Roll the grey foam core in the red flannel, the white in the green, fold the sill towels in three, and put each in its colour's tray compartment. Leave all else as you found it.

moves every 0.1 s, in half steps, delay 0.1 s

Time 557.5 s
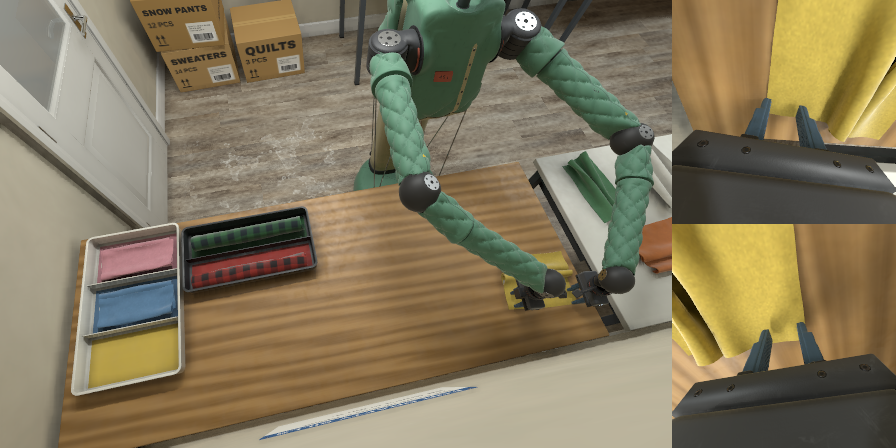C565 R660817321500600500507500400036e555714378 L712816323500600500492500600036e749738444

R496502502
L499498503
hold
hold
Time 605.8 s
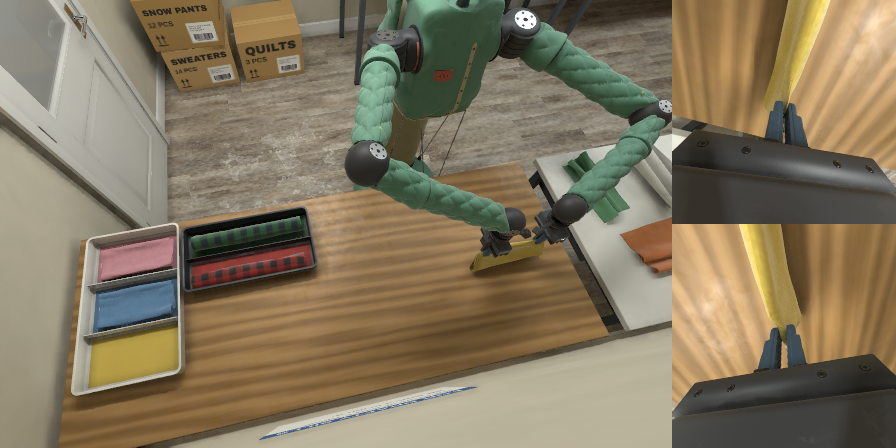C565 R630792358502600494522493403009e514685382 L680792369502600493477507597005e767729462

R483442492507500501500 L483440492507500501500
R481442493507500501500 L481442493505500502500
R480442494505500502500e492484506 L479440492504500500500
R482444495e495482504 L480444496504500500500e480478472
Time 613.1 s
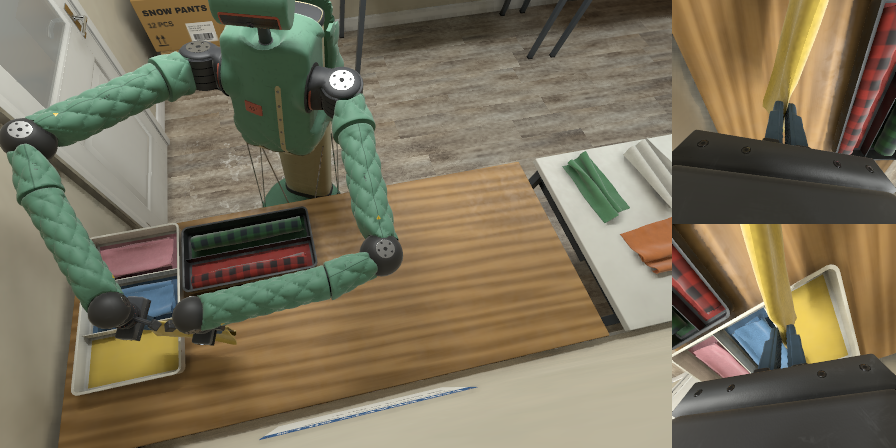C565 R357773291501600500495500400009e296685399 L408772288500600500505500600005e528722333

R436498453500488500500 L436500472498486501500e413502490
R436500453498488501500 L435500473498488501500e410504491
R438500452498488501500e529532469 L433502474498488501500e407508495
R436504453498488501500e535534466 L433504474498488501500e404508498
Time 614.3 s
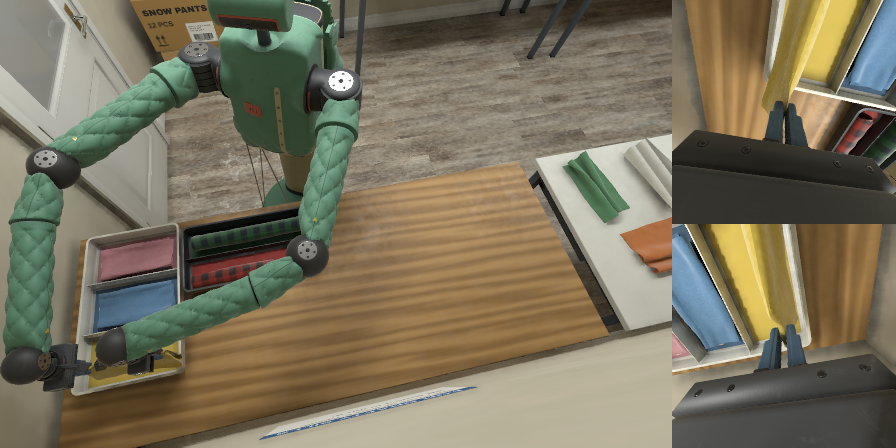C565 R315777261502600500521500402009e306699389 L366776271501600500479500598005e479722333

R475496485 L473498495
R489496494
L498498501
L503496501500498500500
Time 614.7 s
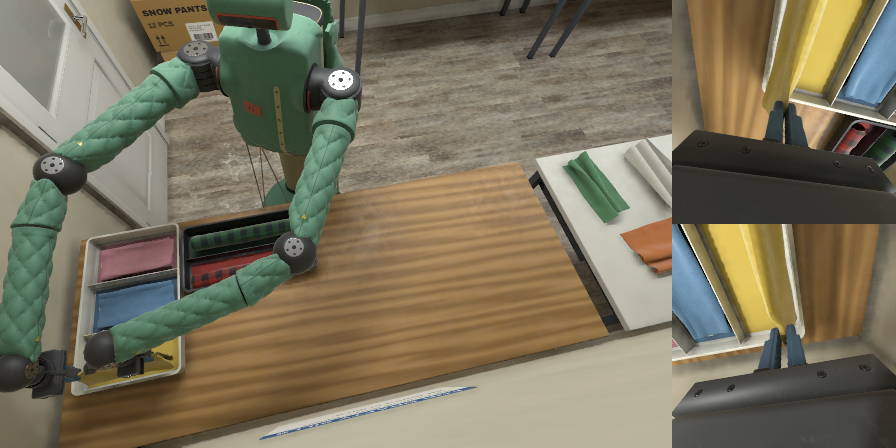C565 R310777258501600500523500403009e310701385 L360776270500600499477501597005e470720335

hold
hold
hold
hold
hold
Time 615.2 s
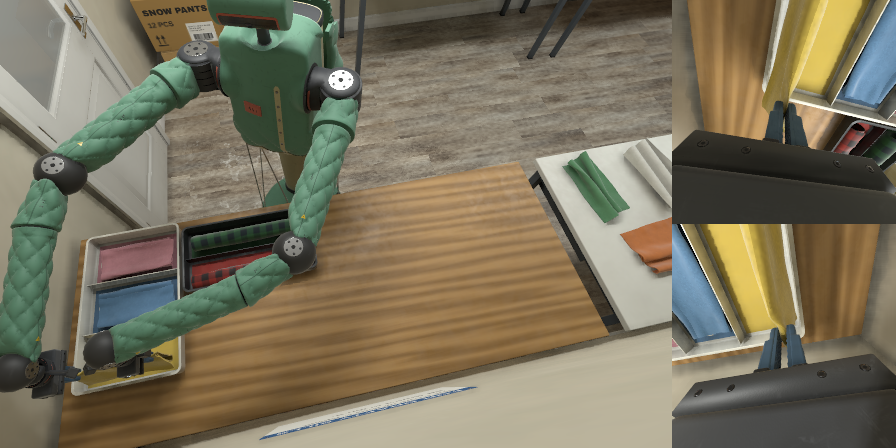C565 R310777258501600500523500403009e310701385 L360776270500600500476500597005e470720335

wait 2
R502496504
R499502503 L501502502
R496508502 L497510499
R494518501 L494520496
R491526500 L490528493
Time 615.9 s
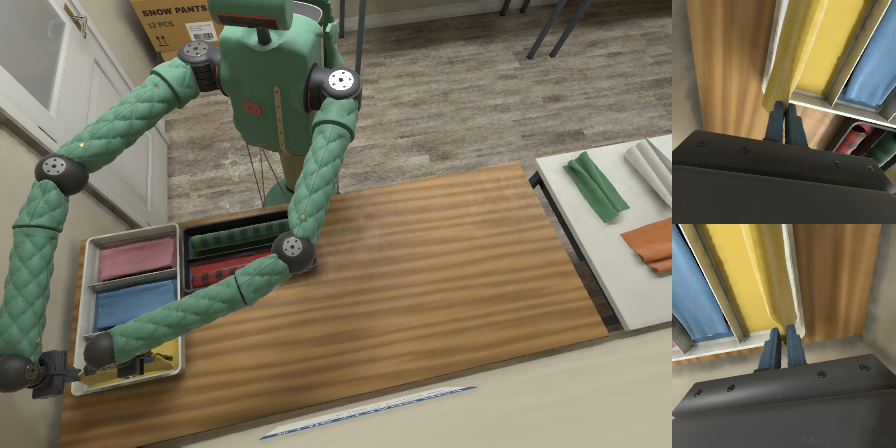C565 R309779258501600500523500403009e311702385 L359778269500600500477500597005e469721335

R488534497 L489534494
R486536498500502500500 L489536494498502501500
R489540501 L489538494
R492538506 L490540498
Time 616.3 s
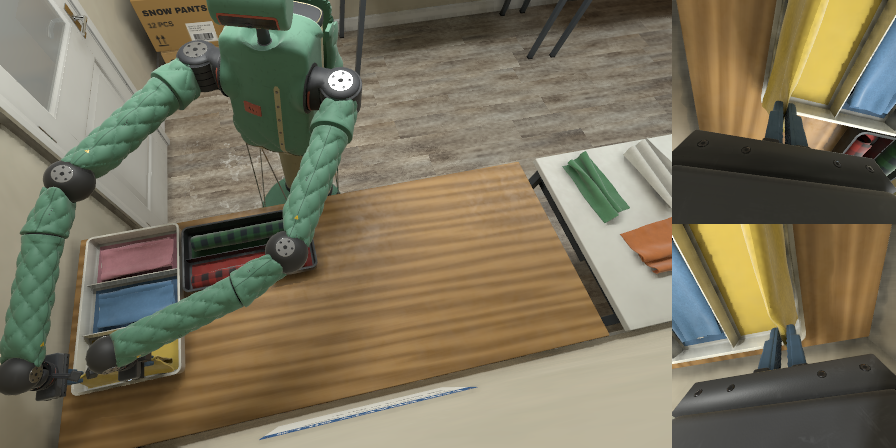C565 R306788257501600500522500403009e313709383 L356787267500600499477501597005e463726337

R494538511 L493542510
R495536518498500501500 L497538517
R495532527496500500500 L499532527496500500500e477522508
R494526534494502501500 L496526535495500498500
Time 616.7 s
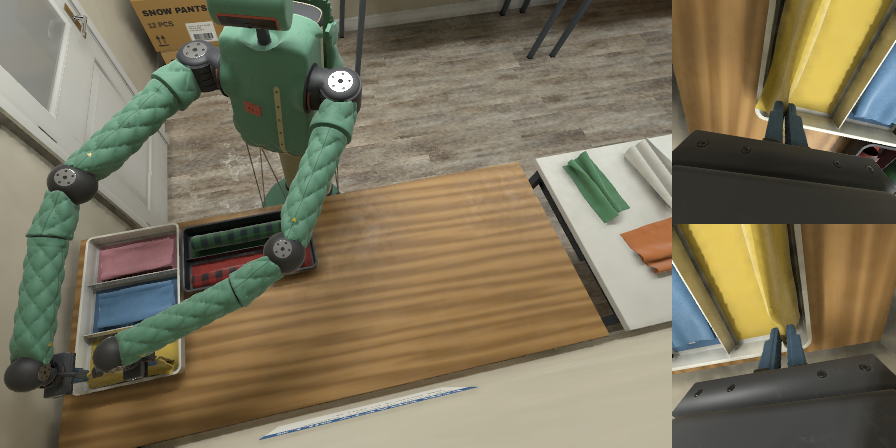C565 R305795259501600500522499403009e312712384 L355795269500600499478501597005e462730338

R492522539493500499500 L493522541493500499500
R495520537493500499500 L492522539496500500500
R495522537495500498500 L494524538495500498500
R496522535495500498500 L495524536493500499500
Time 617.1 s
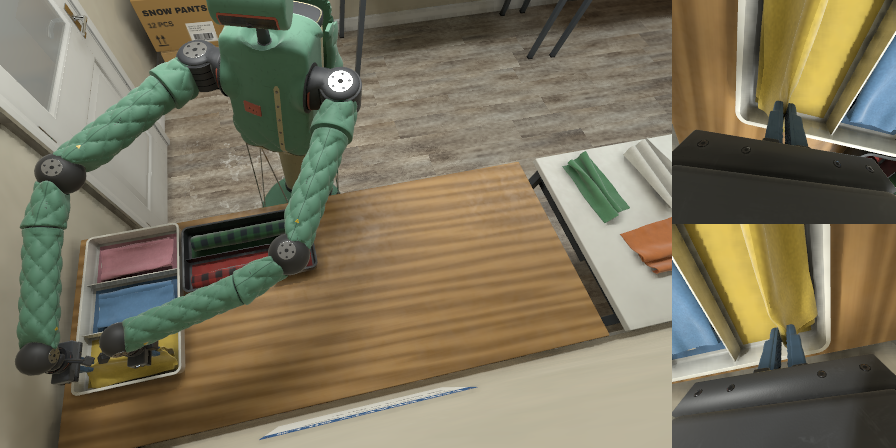C565 R303802267502600494522494403009e299712394 L353801278502600494478506597005e465733338

R494522534493500499500 L496522535493498499500
R495524536493500499500 L496524535493498499500
R495524536495500498500 L495526536
R496526533495500498500e493524508 L495528536496500500500e480520509
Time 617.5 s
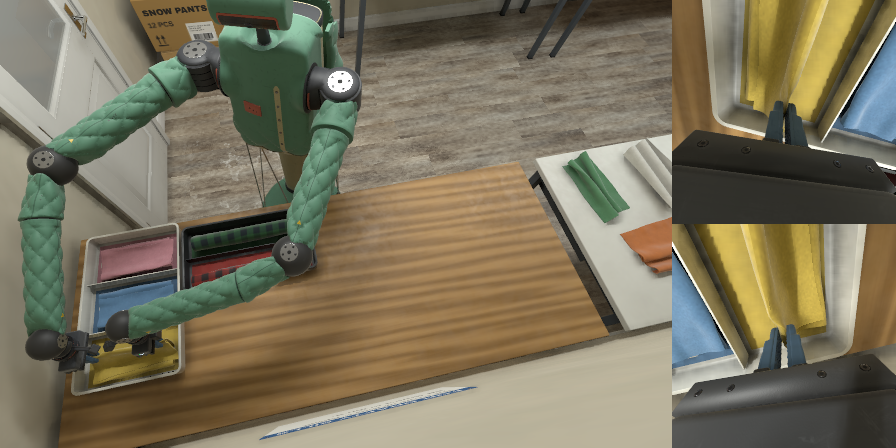C565 R301807273503599490522490403009e292712399 L351806284503599490478511597005e467735338

R496526530 L496526530496500500500
R495522527496500500500 L497520526495500498500
R499516521 L497516521
R499510516 L498508514497500499500
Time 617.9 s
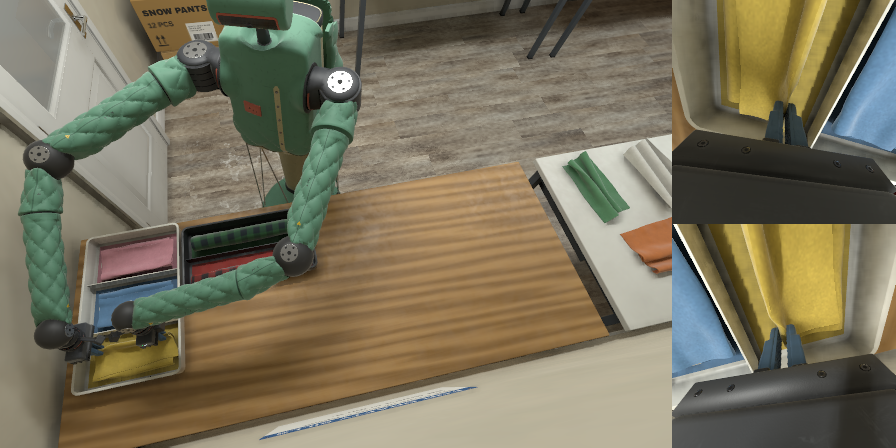C565 R300813278503599487522486403009e287713405 L350812289503599487478513597005e467737338

R502504510 L500504509498500501500
R503498505500500500500
R504496503
hold
L503496501
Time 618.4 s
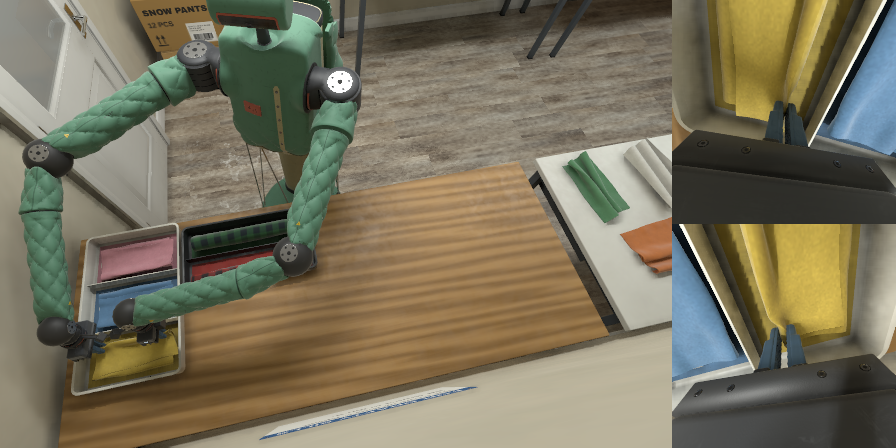C565 R300814280504599487522486403009e285714407 L350813291503599486478514596005e467738338

hold
R504494503
hold
hold
R503494501
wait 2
R502496504500500500521 L503496501500500500525
hold
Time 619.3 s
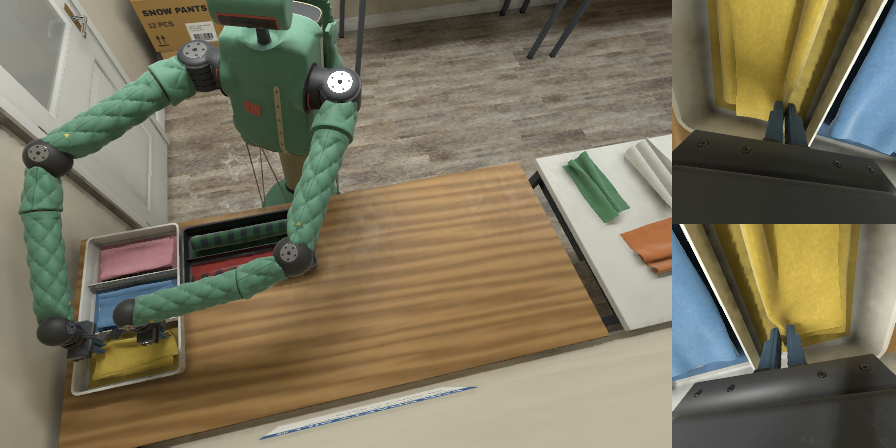C565 R300814280504599487522486403009e286714406 L350813290503599486478514596005e467738338

hold
hold
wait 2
R503484501 L504486503
R504472503 L504474503
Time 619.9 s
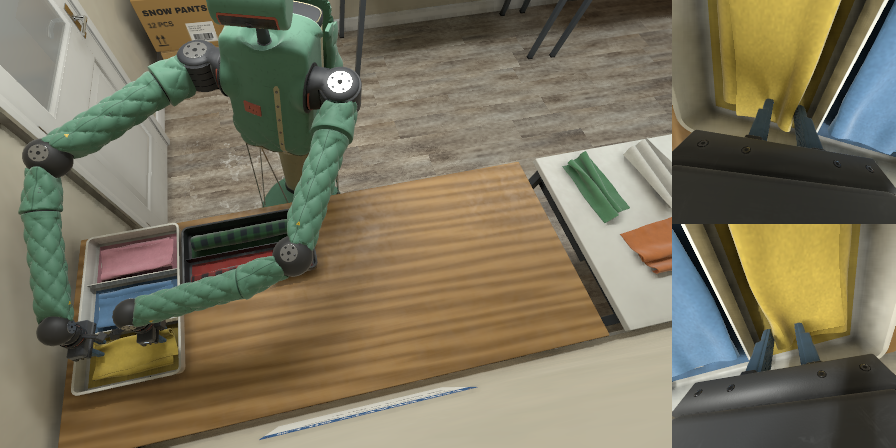C565 R300814280504599487522486403030e285714407 L350813290503599486478514597030e467738338

R504452503503500501500 L504454503503500501500
R502438504505500502500 L504440505505500502500
R506424508505500502500 L509426509505500502500e494476496
R511422519507500501500 L513424518507500501500e500474496
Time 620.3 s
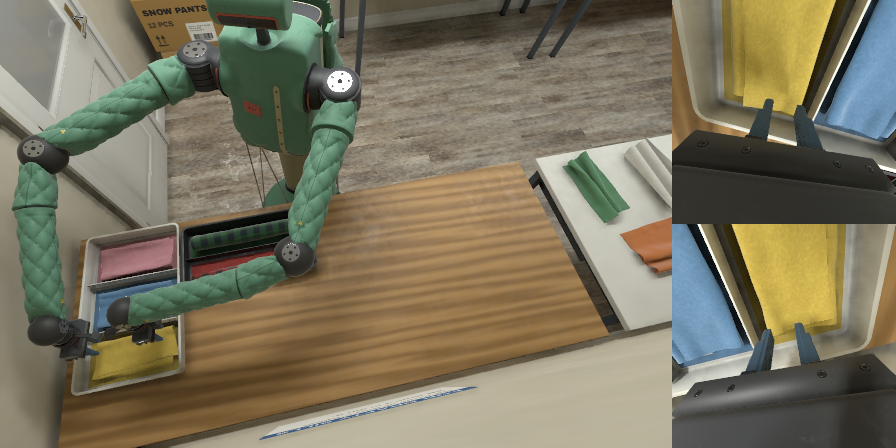C565 R300803280503599489522489403030e284708408 L350802291503599489478511597030e469733337

R515420528507500501500e505468496 L519422526507500501500e508474494
R519424535508500503500 L521424535508500503500
R522426538508500503500 L524424537508500503500
R524430537510500502500 L525426539509500500500
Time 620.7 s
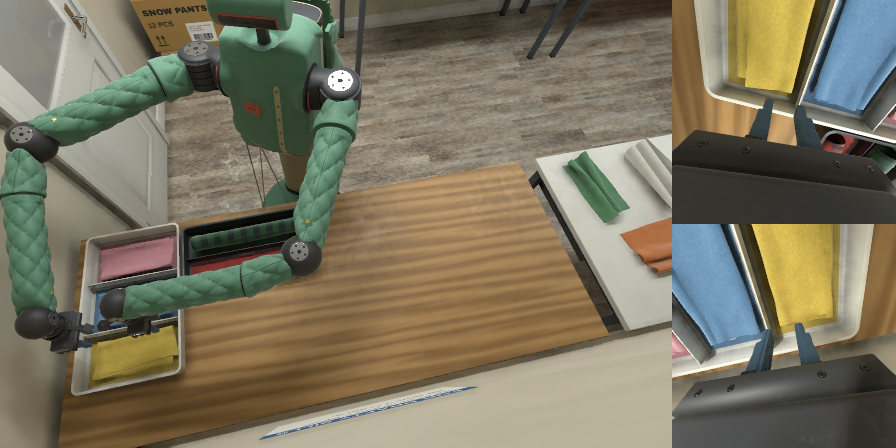C565 R303790286502600493522493403030e282700410 L353789296501600493478507597030e474728335

R522434534509500500500 L521432536509500500500
R521442530507500501500 L517442532507500501500
R516454525505500502500 L514456525505500502500e499488498
R513466518 L510468517
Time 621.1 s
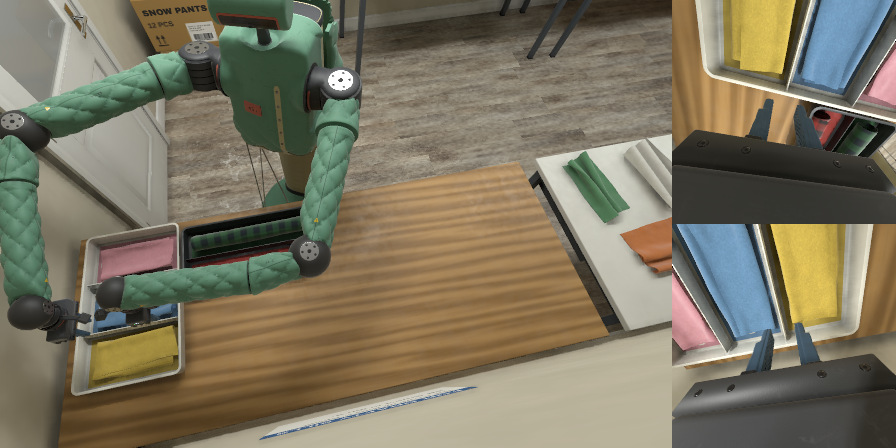C565 R307777292501600498522498402030e280693414 L357776303500600498478502597030e480724333

R507480510 L508482507
R502490504502500499500 L504492505502500499500
hold
hold
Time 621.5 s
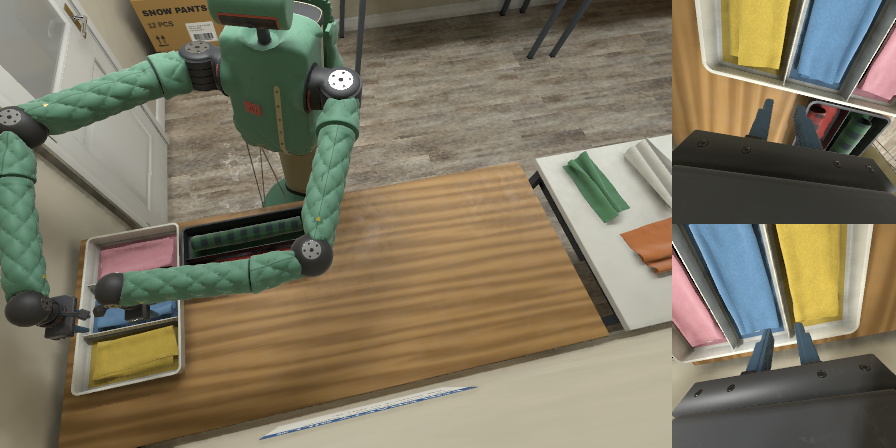C565 R308774294501600500522500402030e280691416 L358773304500600499478501597030e482722333

R504496503
hold
R504494505
L505496502
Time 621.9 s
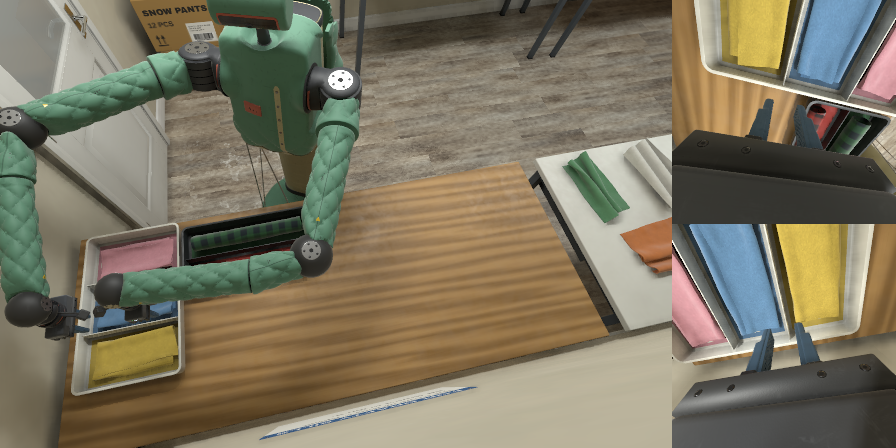C565 R308774294501600500522500402030e280691415 L358773304500600499478501597030e482722333

R504496503
L504498503
hold
hold
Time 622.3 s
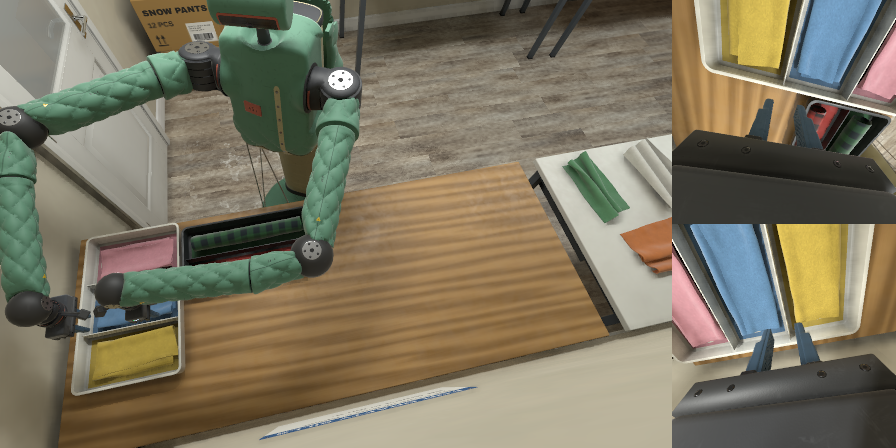C565 R308774294501600500522500402030e280691416 L358773305500600499478501597030e482722333

R516492506500502500540 L516492501500502500540
R531488510500504500540 L532488503500504500540
R552482513500506500540 L556482502501506502540
R569478516500508500522e518492478 L573478506501508502540
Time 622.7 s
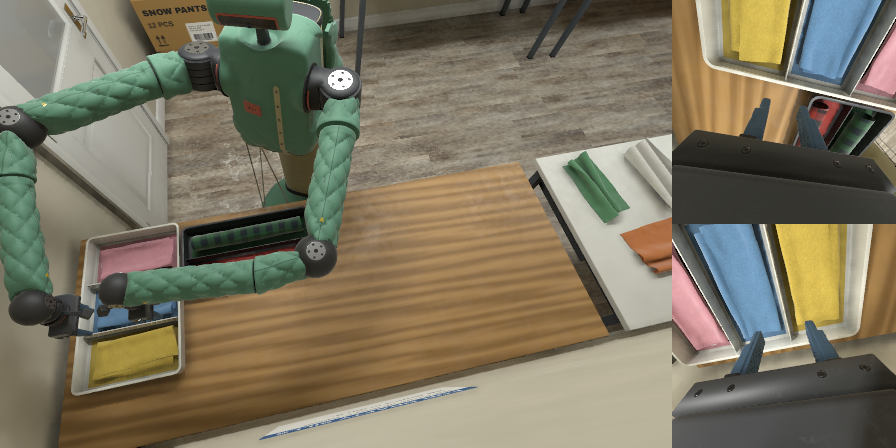C565 R312774295501600500520500402068e280690416 L362772305501600499479501598049e485722332

R583472521500508500500e522486476 L592474503500508500520
R591468524501510502500 L601472504500510500500e580494496
R592470523500510500500 L604474505500510500500
R594468522500512500500 L604472505500510500500
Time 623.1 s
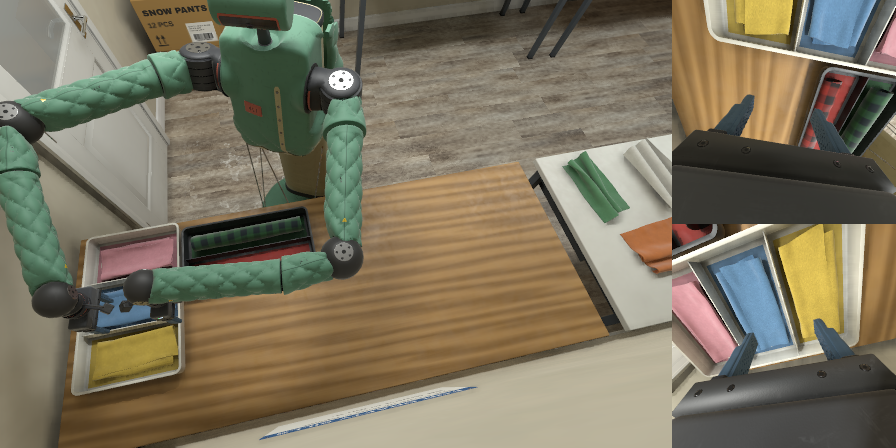C565 R328769299500600500514500401079e282685415 L380768305500600499486501599080e502721331

R591470524500512500500 L602474505502510499500
R591470526500510500500 L603472503502512499500e581494508
R593472525500510500500 L605472502502512499500e585490511
R593472525500510500500e535486466 L606470501500510500500
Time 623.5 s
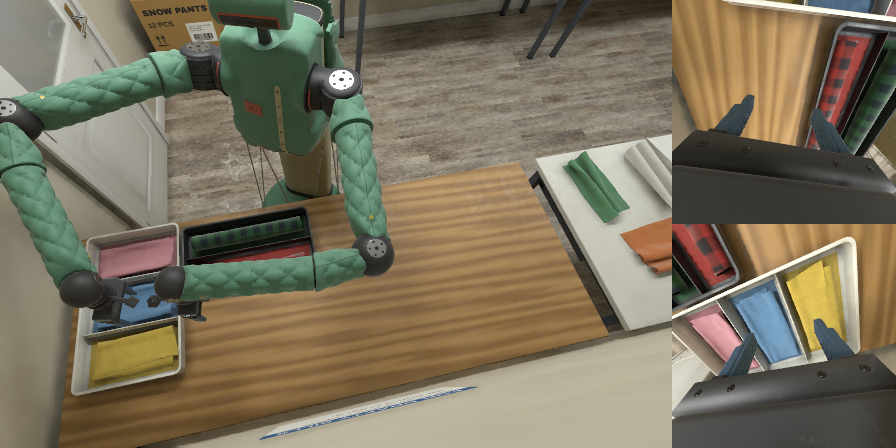C565 R347763304500600500506500400079e285681412 L401763306500600499494501600080e522719332

R591472526502510499500e537488465 L605470504500510500500
R592468523500510500500e537484465 L605466504500510500500
R589476525500510500500e537492465 L597474505502510499500
R578478521500508500500e535492466 L581476504502508499500
